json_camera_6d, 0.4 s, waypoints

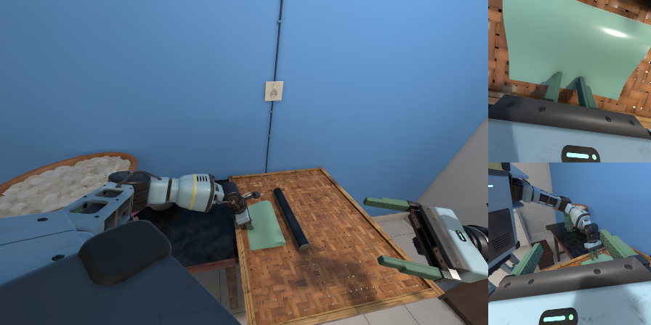R 264 129 320, -95 -11 29, 28 -68 67, 110. L 26 270 718, 37 74 57, 16 55 -82, 30. Camera 656, 0 -83 -55
{"right": {"position": [0.264, 0.129, 0.320], "rotation": [-0.124, -0.721, -0.682, 0.281, -0.685, 0.672], "gripper": 0.110}, "left": {"position": [0.026, 0.270, 0.718], "rotation": [0.915, -0.396, -0.082, 0.164, 0.548, -0.820], "gripper": 0.030}}

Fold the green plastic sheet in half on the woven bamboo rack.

{"right": {"position": [0.264, 0.129, 0.320], "rotation": [-0.124, -0.721, -0.682, 0.282, -0.684, 0.673], "gripper": 0.110}, "left": {"position": [0.032, 0.268, 0.719], "rotation": [0.915, -0.396, -0.082, 0.164, 0.549, -0.820], "gripper": 0.030}}
